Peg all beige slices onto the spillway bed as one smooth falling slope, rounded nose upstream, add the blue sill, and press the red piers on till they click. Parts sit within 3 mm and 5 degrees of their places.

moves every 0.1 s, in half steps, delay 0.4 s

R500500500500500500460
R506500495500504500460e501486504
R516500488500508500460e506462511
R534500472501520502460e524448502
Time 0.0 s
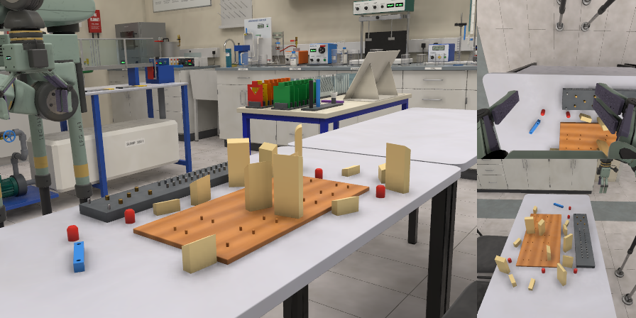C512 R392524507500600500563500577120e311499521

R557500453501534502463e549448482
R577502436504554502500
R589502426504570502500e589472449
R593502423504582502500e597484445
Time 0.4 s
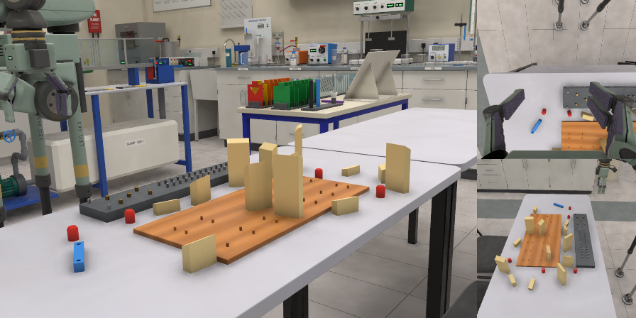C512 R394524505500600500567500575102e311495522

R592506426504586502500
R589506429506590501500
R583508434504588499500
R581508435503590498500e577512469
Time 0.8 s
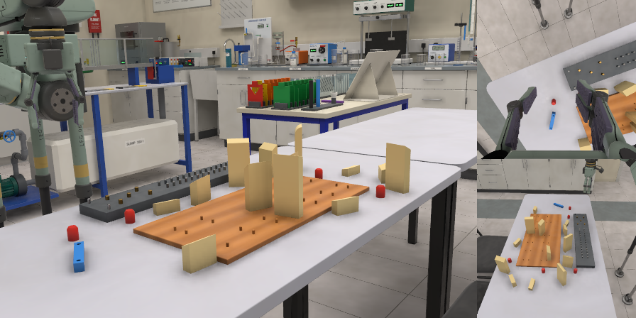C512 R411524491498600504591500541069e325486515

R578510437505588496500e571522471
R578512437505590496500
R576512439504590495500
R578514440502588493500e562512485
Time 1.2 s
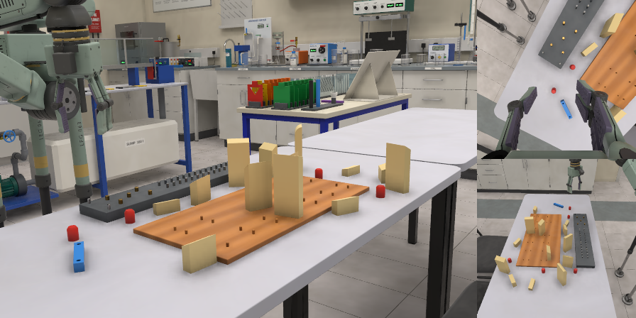C512 R428526476501600509598501478069e344483507

R578516437501588492500e562526482
R580522436501590492500e565526485
R581526435501590492500
R581528432499590493500
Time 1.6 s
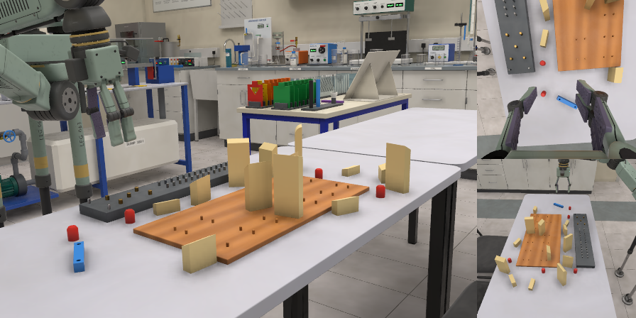C512 R444528463510599510565501424069e360485502

R583534431497590492500
R586548428497590492500
R586562428494584492500
R573574441495572494500
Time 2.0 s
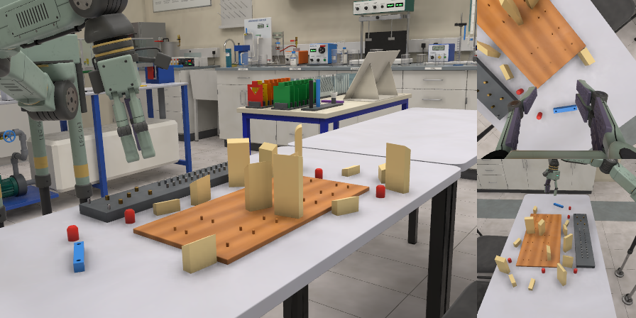C512 R460532449519598502507501400069e374490499

R553582457494558495500
R529572475495540496500
R511552491
R503530498499506498500
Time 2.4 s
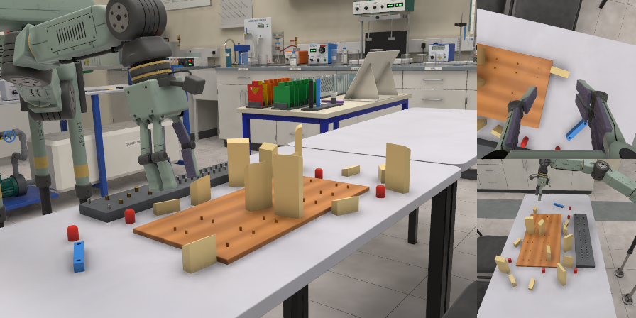C512 R477543434520597488448500415069e395496500

hold
hold
hold
hold
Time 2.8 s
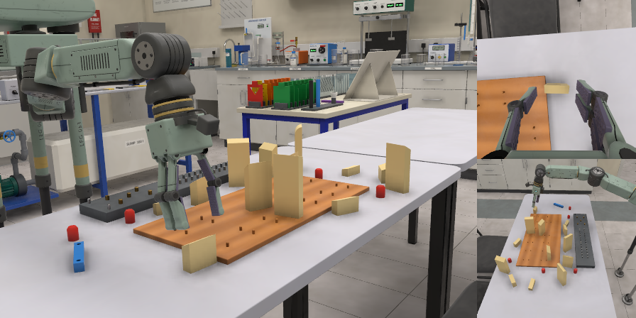C512 R482556430518597482430500429069e403503501

R500502500
R501508502
R502518503
R501536502
R503550500500502500500
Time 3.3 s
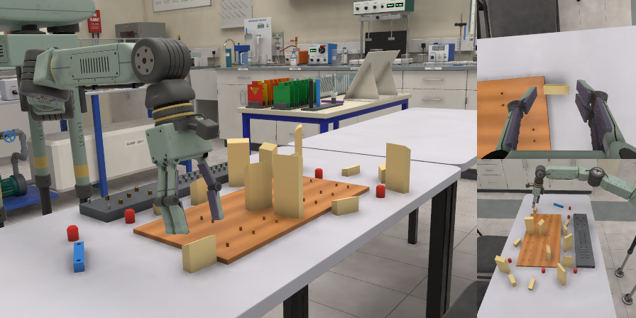C512 R482556430518597482429500430069e403504501

R503546500
R501532502500500500471
R500516500
R500508500
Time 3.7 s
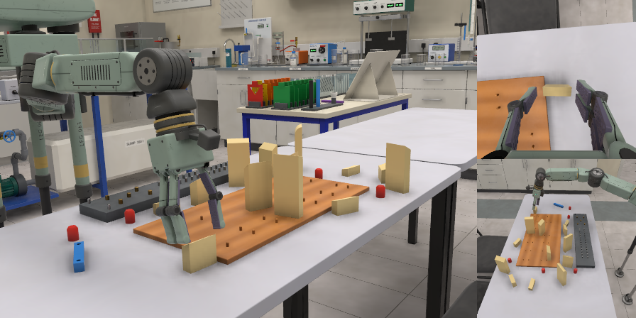C512 R482560430518597482429500430069e402505500

hold
R501502502500500500500
hold
hold
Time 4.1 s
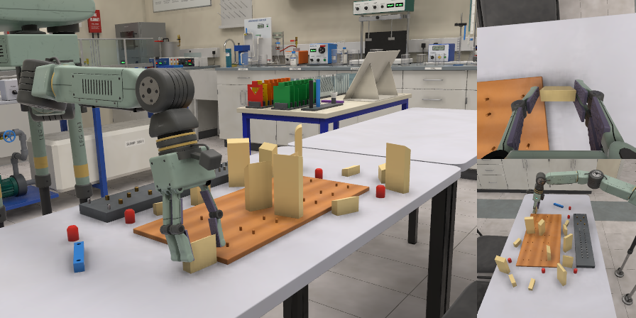C512 R483568430518597482429500430058e402508499

R501488502
R501470502
R499444508500494500500
R497428525500488500500
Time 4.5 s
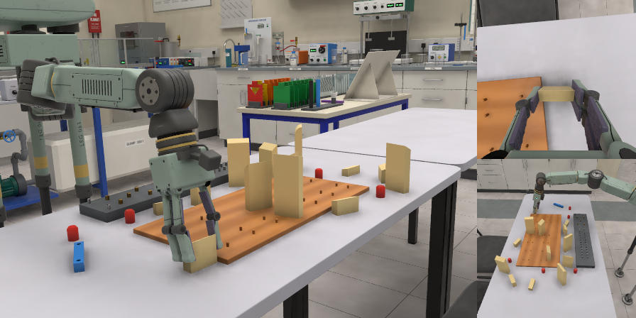C512 R482568430518597481428500430053e402508499

R488428557500478500500
R484436591500466500500
R481450613502458499500
R480460624503450500500
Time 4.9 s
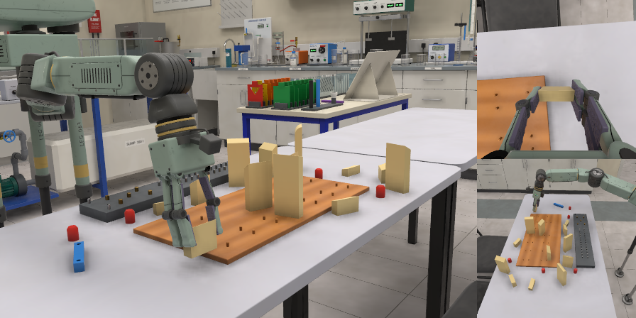C512 R482560431519597482431500428053e401506500

R479472630504446502500e429482497
R479480633504442502500e440500494
R477486631503438500500e447508493
R479488630503436500500e458506497
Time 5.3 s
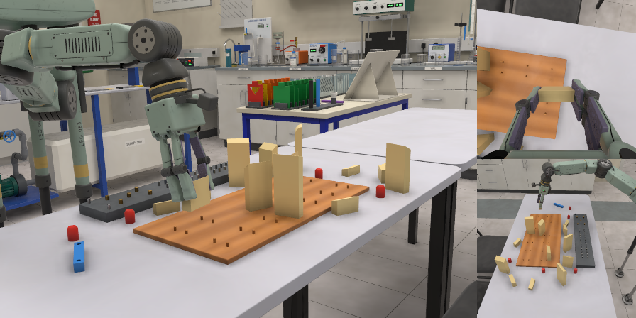C512 R480549447522596485447499415053e386494499

R480492631501436502500e469506499
R479498633501436502500
R479502633503438500500
R479506630504440502500
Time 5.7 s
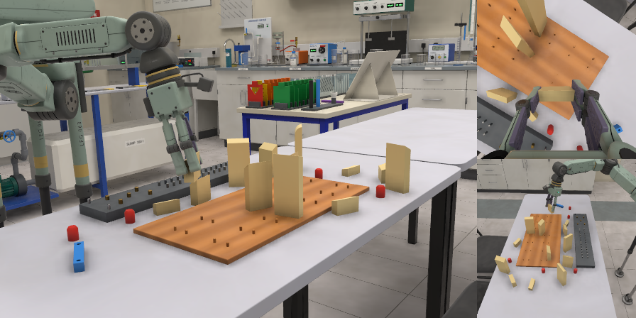C512 R476544475526596495485499401053e372492498

R477510631502442503500
R479514630503446500500
R479524630503450500500
R482532620503458500500
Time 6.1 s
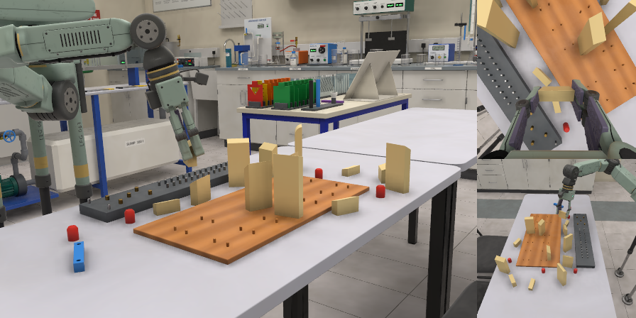C512 R472543506525596508535499406053e367493498

R487542594501468502500
R490550569501476502500
R494544532
R499532511502496499500
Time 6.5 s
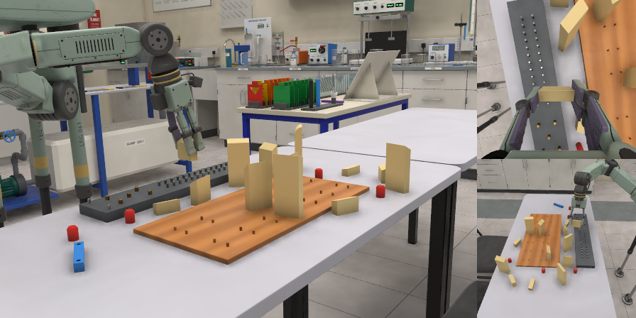C512 R467547532519597516567499425053e369496497

R498518501
hold
hold
R500500500
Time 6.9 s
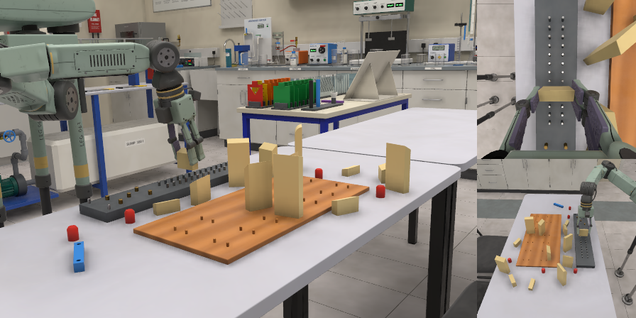C512 R466555544516597519576500435053e373500496

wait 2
R500502500
R499506498500502500500
R499510498
R499512498
R500512500
R500512500
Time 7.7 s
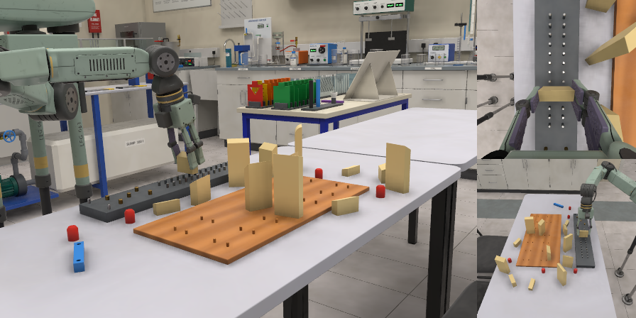C512 R466558545517597520577500436053e373501496

R500510500
R500510500
R500508500
hold
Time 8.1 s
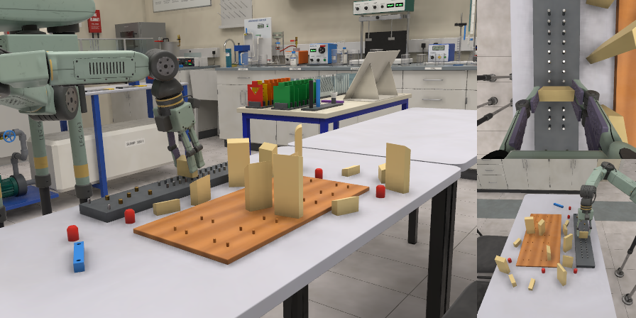C512 R466560544517597520576500435053e373502495

hold
R500502500500500500514
hold
hold
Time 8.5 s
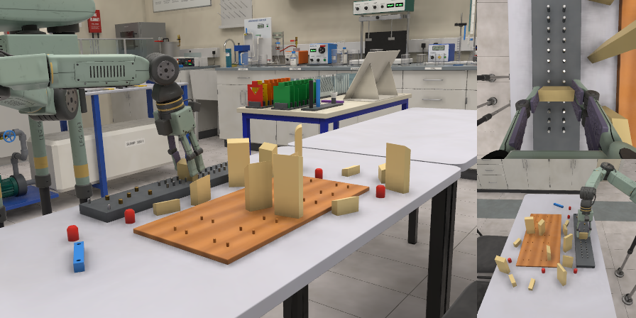C512 R466562544517597520576500435053e373503495

hold
hold
hold
hold
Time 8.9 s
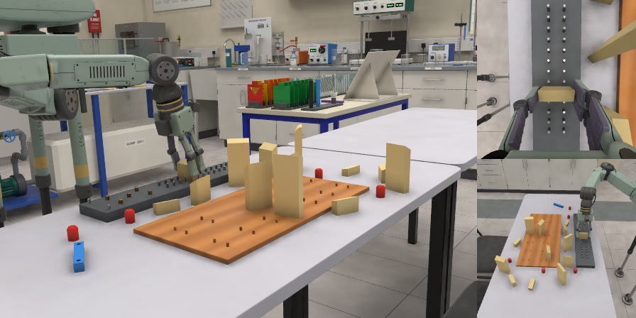C512 R466563544517597519576500435058e373503495

hold
R500488500
R500476500
R500456500
R502446499500502500505
R504452489498512501500
R509466475497524502500
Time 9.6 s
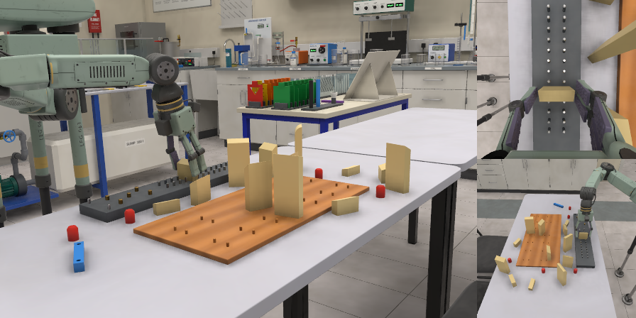C512 R466562544517597520576500435067e373503495

R515478461495542506497
R521486449493558511500e513468510
R523494444493572513500e525482506
R522498443494578515500e533504500
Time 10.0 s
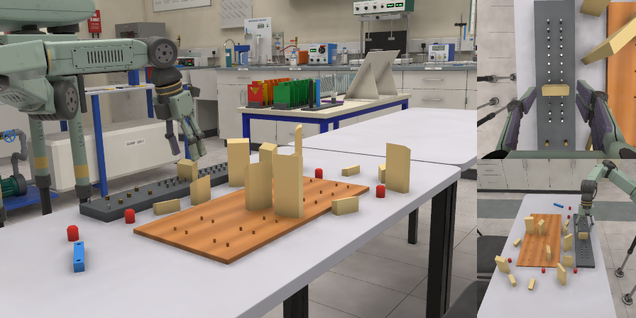C512 R466553544517597519575499434070e372498496

R522500443495582514500e535500503
R522502443497580515500e538510501
R522504443499578516500e540508502
R521512446501572514500e536502505
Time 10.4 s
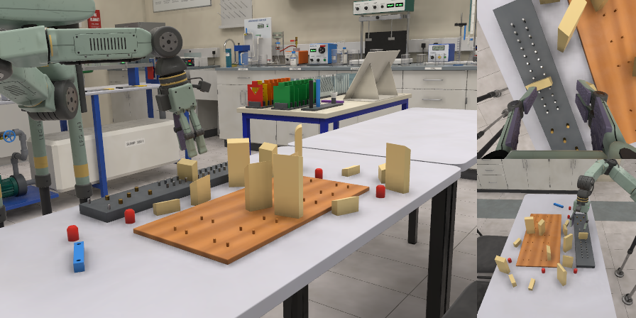C512 R469549535517598510549500413069e375492498

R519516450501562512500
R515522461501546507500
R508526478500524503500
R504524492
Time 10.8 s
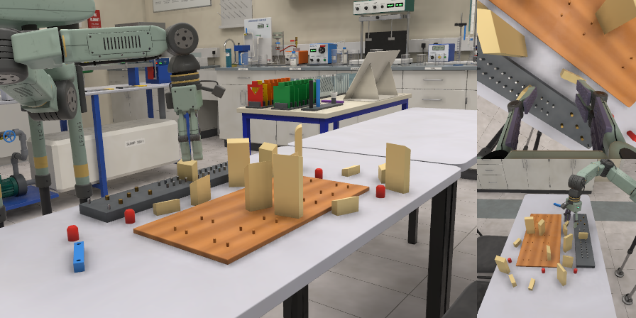C512 R474549522506600500486501401069e383494498

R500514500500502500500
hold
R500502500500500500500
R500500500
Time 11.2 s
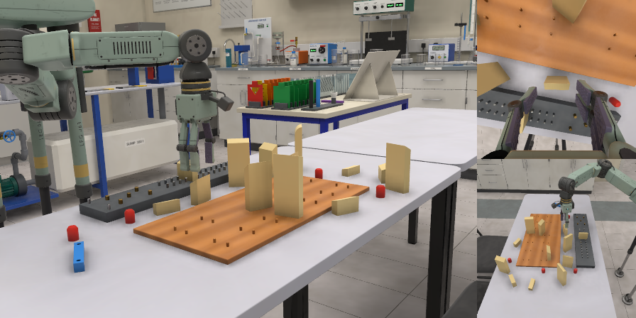C512 R477553513500600500453500412069e388494499

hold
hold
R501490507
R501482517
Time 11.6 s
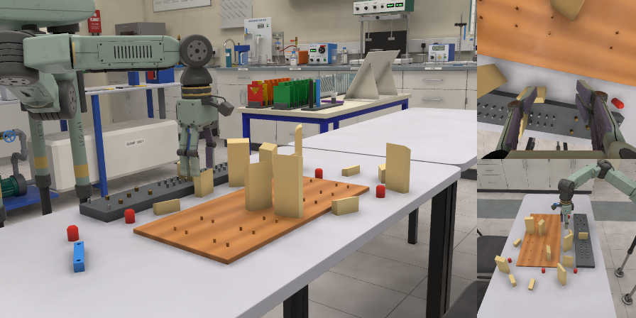C512 R477555513500600500452500412069e388495499

R501480544
R501484567
R501496570500498500500
R503508556
R502518532
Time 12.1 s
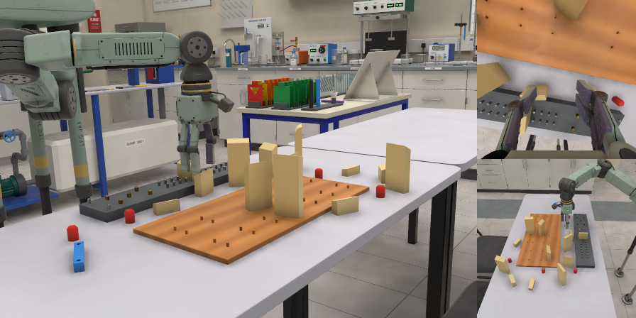C512 R477553516500600500452500412069e388494499

R500522513
hold
R500506500
hold
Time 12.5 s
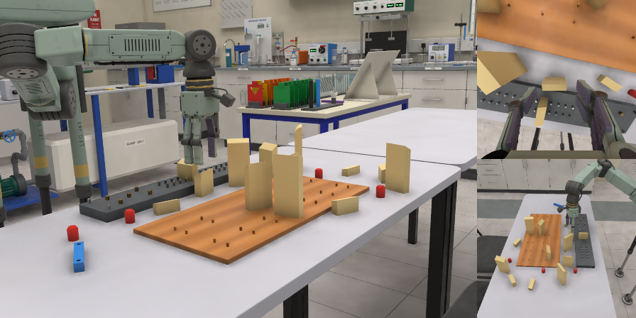C512 R478553529500600500453500412069e391491501

hold
hold
R502506499
R502516499
R503532500
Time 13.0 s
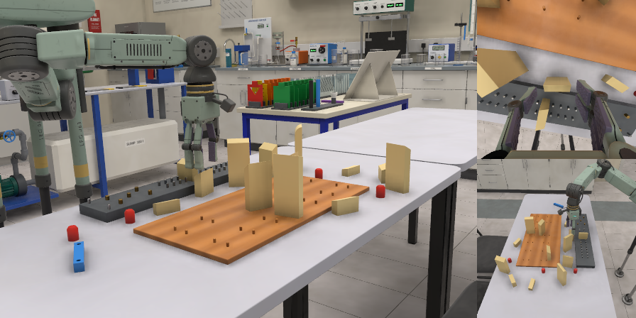C512 R478555529500600500453500412069e392493500

R501542502498500501500
R500540500
R500528500500500500471
R499516498
R499508498
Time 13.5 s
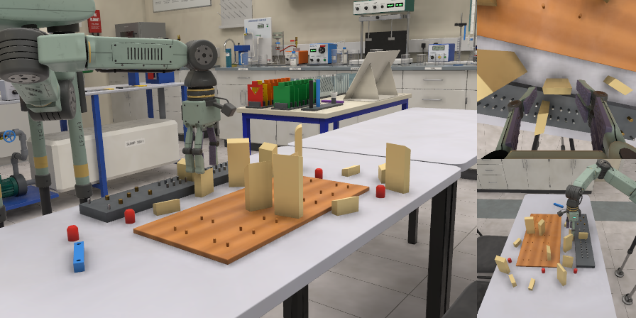C512 R478559529500600500453500412069e392494500

hold
hold
hold
hold
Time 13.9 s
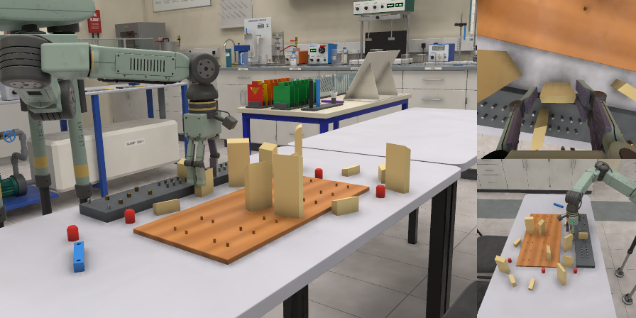C512 R478565529500600500453500412067e393497499

hold
R500486500
R500470500
R500440500
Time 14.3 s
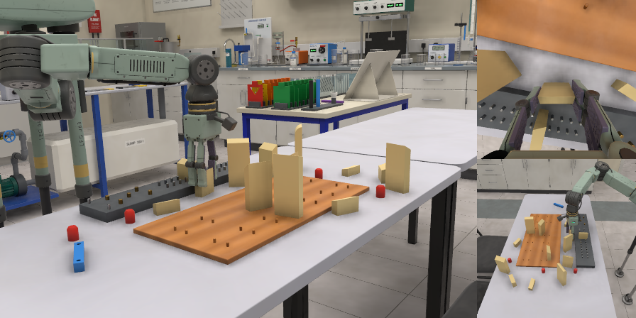C512 R478566529500600500453500412053e393497499

R500418500500498500500
R500404510500482500500e503482508
R500406520500464500500e512502503
R499426541500440500500e524506504
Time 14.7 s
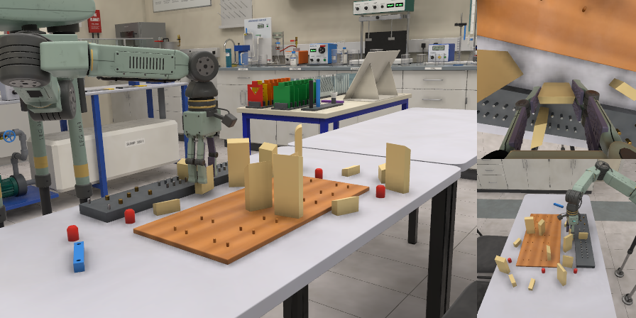C512 R478563529500600500453500412053e393496500

R495454559500422503500
R494478570498412501500
R492498572500408500500e525504506
R486522564501410502500
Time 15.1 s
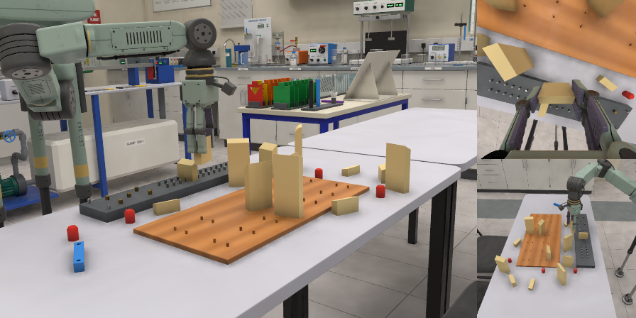C512 R478544531500600500465500406053e393492501

R479542551501414502500
R476560528503422500500
R475568504502436499500
R480554490500464500500
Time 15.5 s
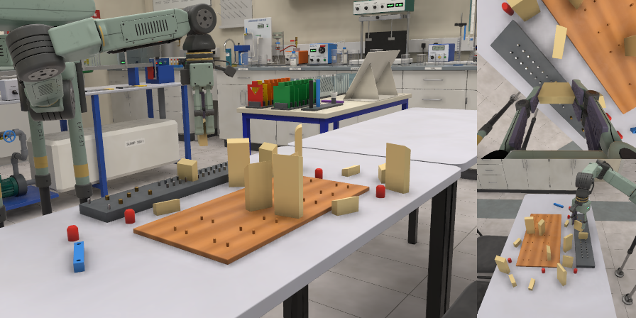C512 R477538543500600499517499401053e399492502

R486536488500486500500
R494516492
hold
hold
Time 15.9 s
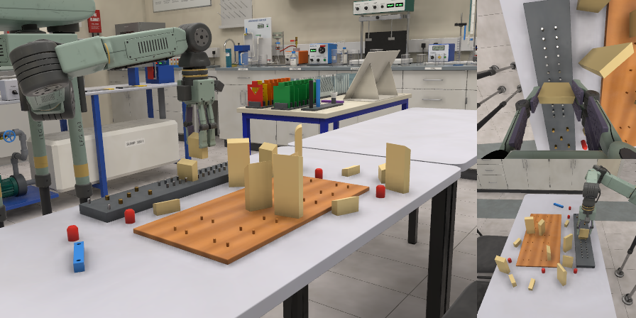C512 R473548552500600500569500428053e399501500

hold
hold
R499502498
R498504497500502503500
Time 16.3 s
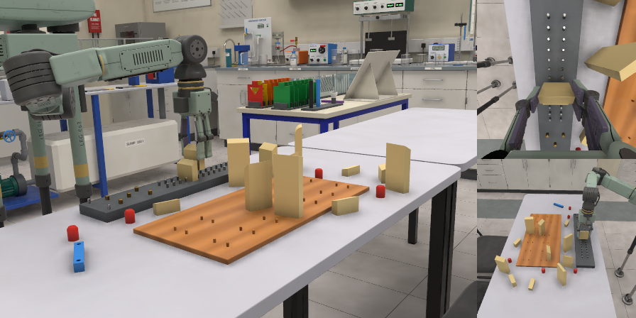C512 R470554550500600500577500436053e397505498

R496506495
R498508497
R499510498
R498510501
R498508501
R500508500
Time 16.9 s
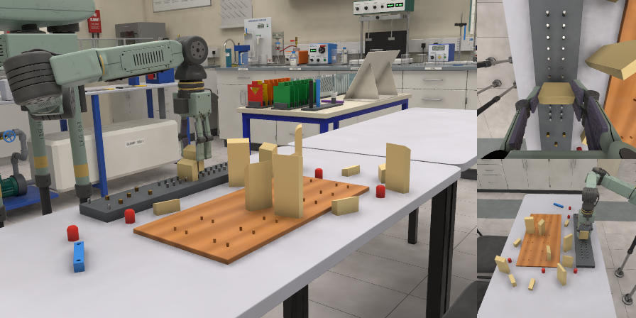C512 R470555549499600500576500435053e397505498

R500510500
R500510500
R500510500
R500510500
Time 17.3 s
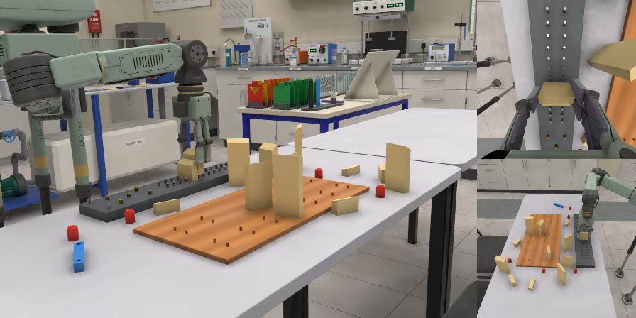C512 R470557549499600500576500435053e396506498

R500508500
R500504500
hold
hold
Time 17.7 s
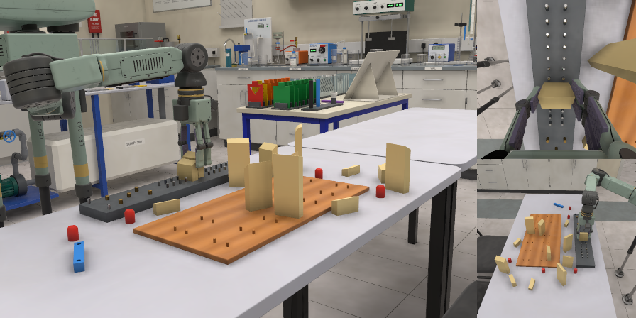C512 R470559549499600500576500435053e396507498

R500500500
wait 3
R500500500500500500514
R500502500
hold
hold
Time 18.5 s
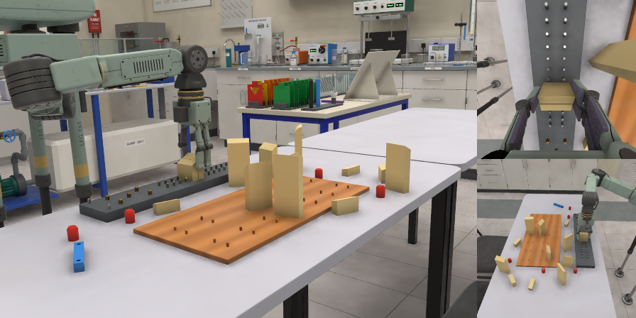C512 R470560549499600500576500435053e396507498

hold
hold
hold
hold
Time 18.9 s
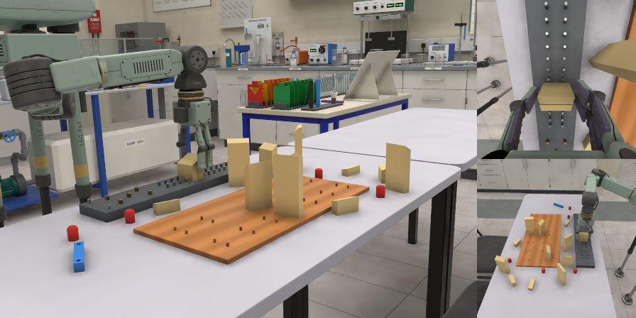C512 R470560549499600500576500435067e396507498

R500488500
R500472500500500500505
R502448499500502500500
R506428498500506500500
R526414498500522500500
R549412495500538500497
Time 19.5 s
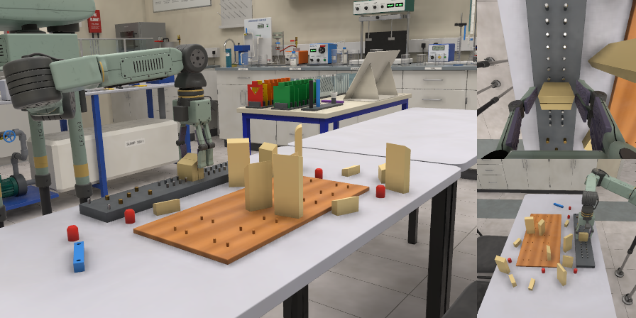C512 R470559549499600500576500435067e396507498

R581426490500554500500
R604446488500566500500
R617468488500576500500
R621482487499580498500
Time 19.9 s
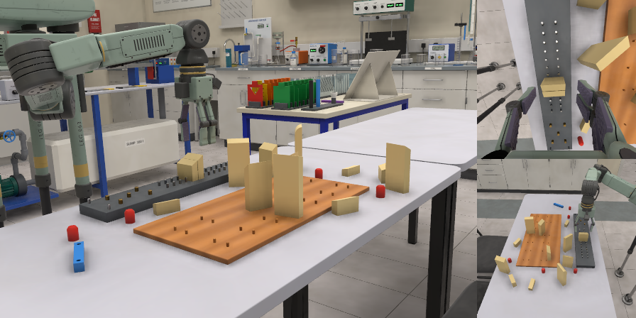C512 R473543549500600500569500427072e398499500

R627498485498582497500
R623514486498580497500
R620532486499576498500
R613548486498568497500
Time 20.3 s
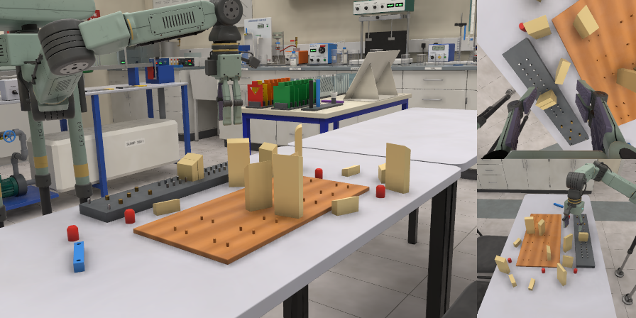C512 R495533546499600501526501403069e412490509

R583564489498552497500
R554570491498538497500
R526560495498522497500
R510542497
